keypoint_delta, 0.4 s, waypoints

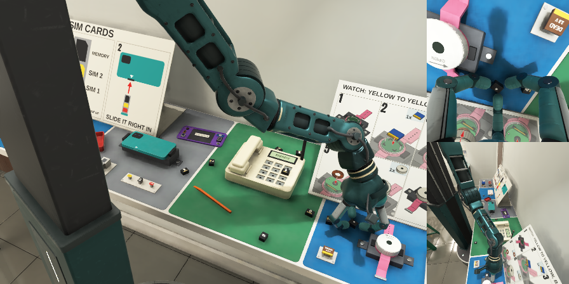R 336 729 625, 0 100 0, -79 0 61, 28, tips 0 -22 136, 19 11 137, -19 11 137. Base. Camera 734, 0 61 79, 100 0 0

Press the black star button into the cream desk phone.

R500500500492500506509500493t500506500i496497500m504497500 B500500500
